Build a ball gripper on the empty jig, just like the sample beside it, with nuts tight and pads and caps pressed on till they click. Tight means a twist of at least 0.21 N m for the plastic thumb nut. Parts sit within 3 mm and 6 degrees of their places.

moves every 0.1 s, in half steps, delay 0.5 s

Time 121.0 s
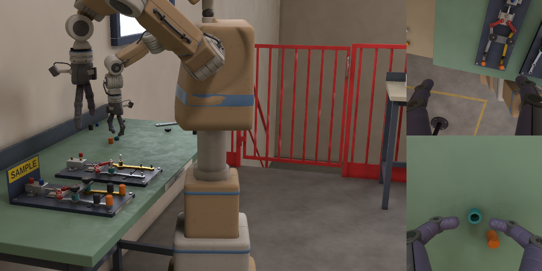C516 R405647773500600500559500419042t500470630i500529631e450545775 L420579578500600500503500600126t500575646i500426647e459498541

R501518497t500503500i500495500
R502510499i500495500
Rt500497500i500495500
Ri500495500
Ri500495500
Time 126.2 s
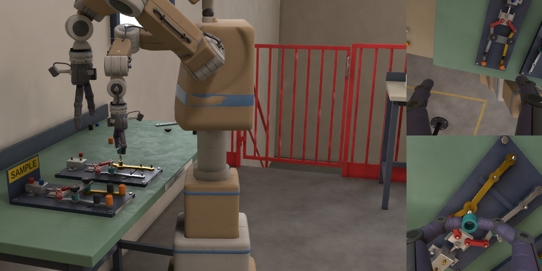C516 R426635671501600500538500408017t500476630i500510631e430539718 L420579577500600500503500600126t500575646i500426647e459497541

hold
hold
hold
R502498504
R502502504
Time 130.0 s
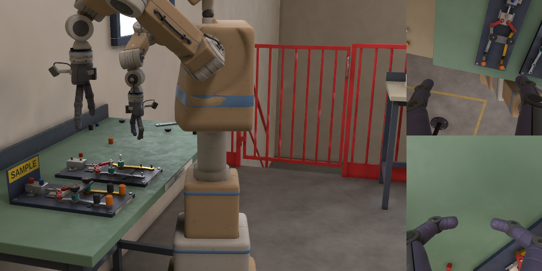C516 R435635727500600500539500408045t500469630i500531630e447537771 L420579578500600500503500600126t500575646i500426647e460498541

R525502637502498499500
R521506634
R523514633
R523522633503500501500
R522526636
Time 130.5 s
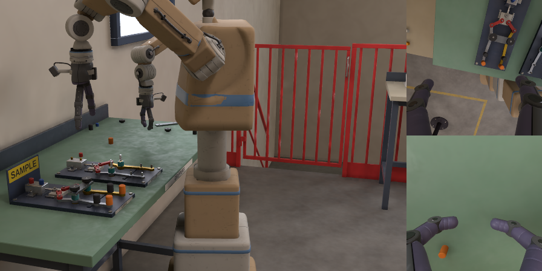C516 R441635759500600499539499408045t500469630i500531630e471538790 L420579578500600500503500600126t500575646i500426647e459498541

R523524638
R522524636
R522524636
R518524627
R516524617
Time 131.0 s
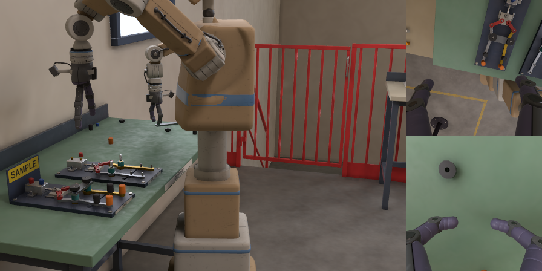C516 R447640797500600499540499408045t500469630i500531630e494543797 L420579578500600500503500600126t500575646i500426647e459498541

R509518583
R505510554503498501500e449542478
R501504523e470528486
Re486514493
hold
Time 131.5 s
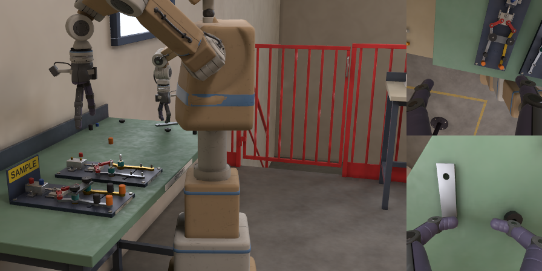C516 R453646827500600499540499408045t500469630i500531630e488545796 L420579578500600500503500600126t500575646i500426647e459498541

hold
hold
hold
R502496495
R501494493
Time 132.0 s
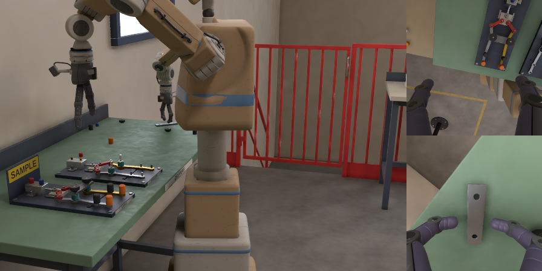C516 R454649837500600499540499409045t500469630i500531630e478552792 L420579578500600500503500600126t500575646i500426647e459498541

R501494493
hold
hold
R503508497i500498500
R503520497t500503500i500495500
R503522497t500505500
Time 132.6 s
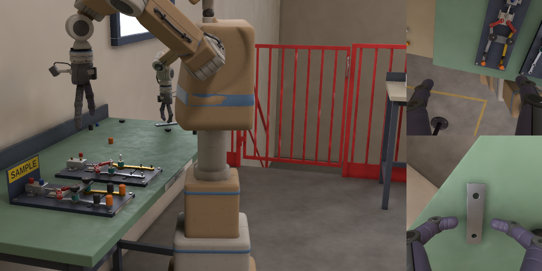C516 R454649837500600500540500408045t500469630i500531630e478552793 L420579578500600500503500600126t500575646i500426647e459498541

R503514497t500507500i500495500
R503506497i500495500
hold
Ri500496501
Rt500502501i500496501
Rt500497501i500496501
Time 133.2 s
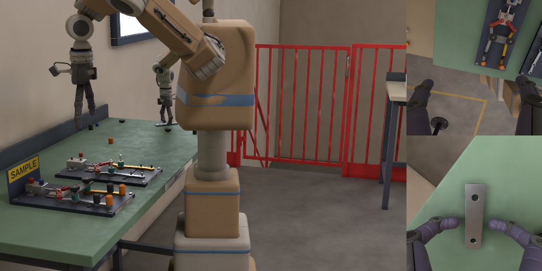C516 R454653837500600500540500408038t500472630i500527630e477555792 L420579578500600500503500600126t500575646i500426647e459498541

Ri500496501
Ri500496501
R501500497i500496501
Ri500496501
Ri500496501
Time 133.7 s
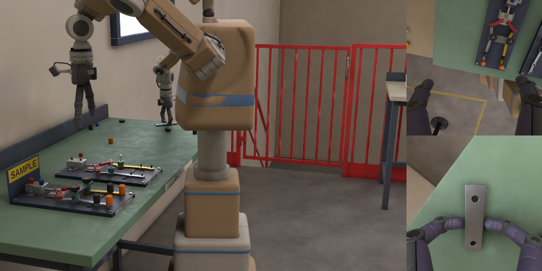C516 R454653837500600500540500408029t500477630i500522630e477555792 L420579578500600500503500600126t500575646i500426647e459498541

Ri500498501
Rt500504500i500498499
Rt500505499i500497498
Rt500505499
Rt500505499i500495498
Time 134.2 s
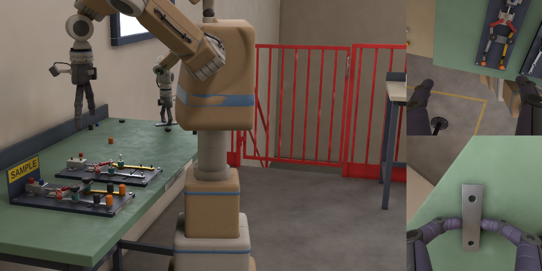C516 R454653836500600500540500408024t500475629i500516630e477555792 L420579578500600500503500600126t500575646i500426647e459498541

Rt500504500i500495499
R503496497
R501476497
R501454497
R503444497
R504446494
R505456496
R503466497
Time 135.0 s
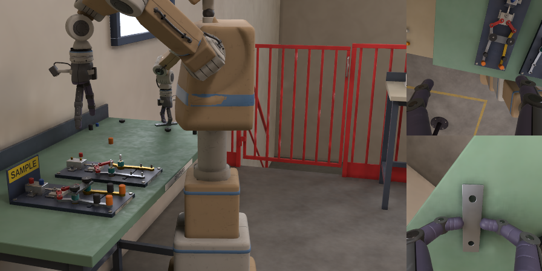C516 R454653837500600500540500408022t500477630i500516630e478554792 L420579578500600500503500600126t500575646i500426647e459498541

hold
hold
R503496497
hold
B500501499
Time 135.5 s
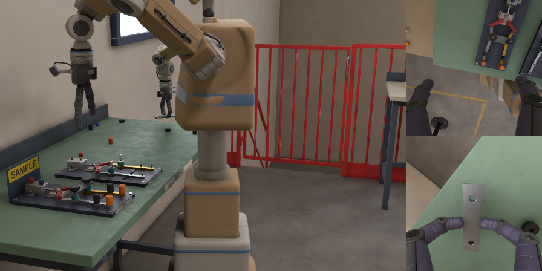C516 R454641837500600500540500408022t500477630i500516631e482547794 L420579578500600500503500600126t500575646i500426647e459498541

B502509493
B506524482
B510538471
B511546465
B511548465
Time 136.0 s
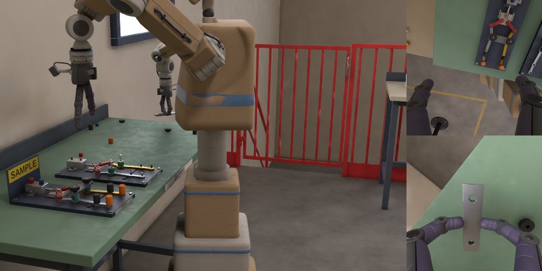C516 R454640837500600500540500408022t500477630i500516631e481546794 L420579578500600500503500600126t500575646i500426647e459498541

B510540471
B507526480
hold
hold
hold
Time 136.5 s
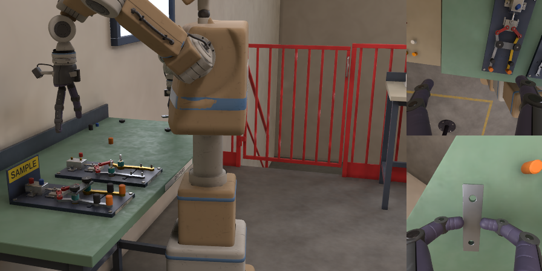C516 R464640824500600500533500405022t500477630i500516631e488546783 L409580569500600500511500599126t500575646i500426647e448498531

hold
hold
R496474480500498500500
R493460464500494500500
R486456436500490500500
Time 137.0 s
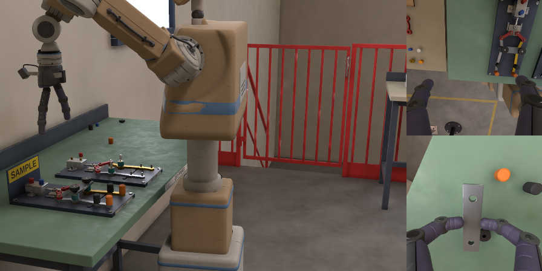C516 R470640818500600500528500404022t500477630i500516631e492547772 L403579566500600500516500599126t500575646i500426647e437497524

R478464412500484500500
R469476389500480500500
R466488378500478500500
R464496372498476501500
R465498369497476499500
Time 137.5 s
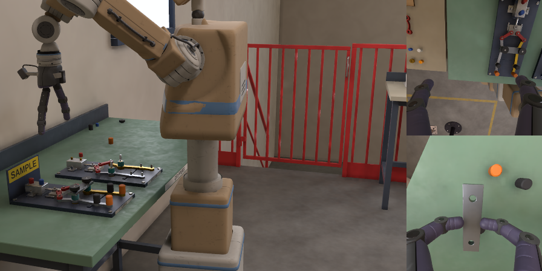C516 R468635812500600500532500405022t500477630i500516631e500543773 L403579566500600500516500599126t500575646i500426647e437498524

R466498371497476499500
R466498371497476499500
R464498368496476500500
R465500369496478500500
R465498369497478499500e407488489
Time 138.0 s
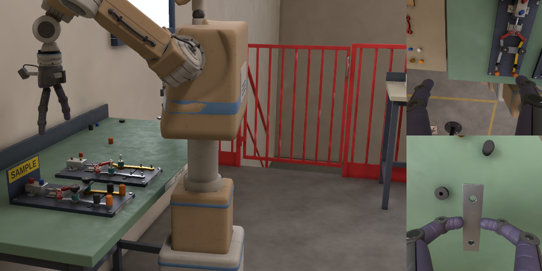C516 R460632785499600502548502412022t500477630i500516631e509543773 L403579566500600500516500599126t500575646i500426647e437498524

R467498371497476499500e394486479 Le497498503
R465498369497476499500e384488471
R466500367497476499500e376498452
R467498371497478499500e378496443
R467498375498478501500
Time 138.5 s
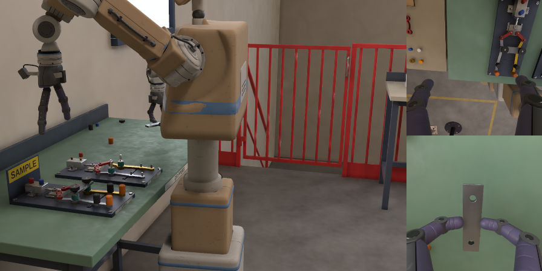C516 R450632750500600501566501425022t500477630i500516631e492541772 L403579566500600500516500599126t500575646i500426647e437498524

R465496374498476501500
R466498373497476499500e395494401
R466498373497478499500e406490394
R465496374500478500500
R465496376500476500500
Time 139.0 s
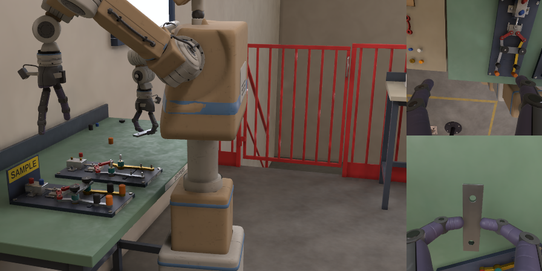C516 R440632718500600501580501440022t500477630i500516631e462539760 L403579566500600500516500599126t500575646i500426647e438497524

R467498375498476501500
R470502387498478501500
R473504399499482503500
R480504426499486503500
R490504454499492503500
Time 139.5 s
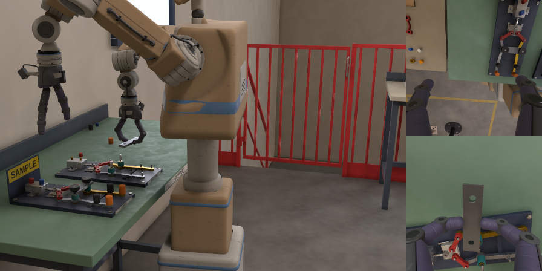C516 R432632689500600501590500456022t500477630i500516631e442538738 L403579565500600500516500599126t500575646i500426647e437497524

R496502480498496501500
hold
hold
hold
hold
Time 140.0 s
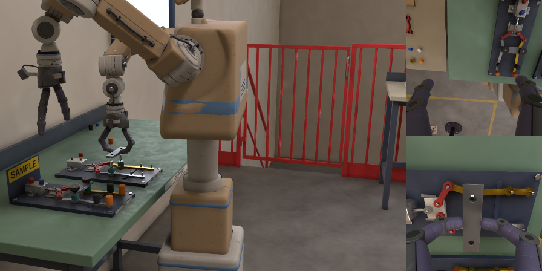C516 R424634663500600501596500471022t500477630i500516631e432541710 L403579565500600500516500599126t500575646i500426647e438497524

R503498501
R503498503
R502500506
hold
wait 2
R504500505501500502500
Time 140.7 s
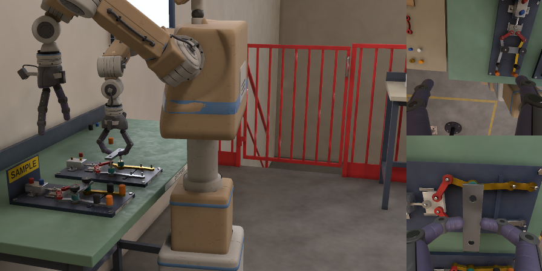C516 R424634662500600500596500472022t500477630i500516631e432541709 L403579565500600500516500599126t500575646i500426647e438497524

R503504507
R503504507
hold
hold
hold
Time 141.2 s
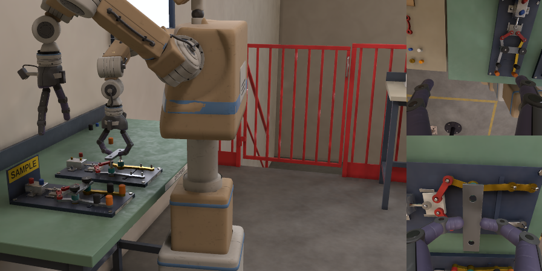C516 R424634663500600500596500472022t500477630i500516631e432541709 L403579565500600500516500599126t500575646i500426647e437497524

R503498503
R503500503501498502500
R503504503
R503508501
R503510501
R503510501
R503510501498500501500
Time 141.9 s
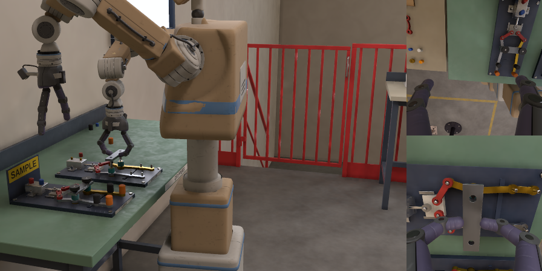C516 R424635664499600501596501472022t500477630i500516631e432542710 L403579565500600500516500599126t500575646i500426647e438497524

R503510501
R503510501
R503508501
R503508501
R503510503
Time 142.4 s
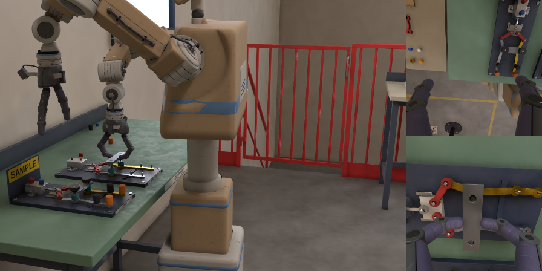C516 R424638664499600501596501473022t500477630i500516631e432544709 L403579565500600500516500599126t500575646i500426647e437497524

R503510503
hold
R503500501
hold
hold
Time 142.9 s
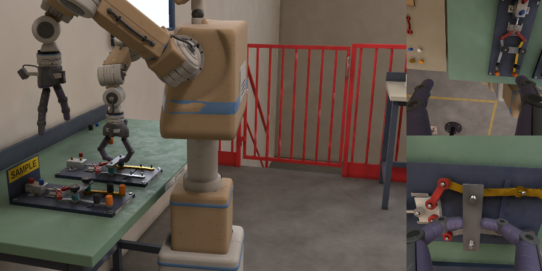C516 R424641664499600500596501473022t500477630i500516631e432546709 L403579565500600500516500599126t500575646i500426647e438497524

Rt500503499i500497499
Rt500501500i500499500
R503496501t500498500i500502500
R503492501t500496500i500504500
R503474501t500494500i500509500
R503456503t500496500
R503454503t500501500
R503464501e497470499
R501478502
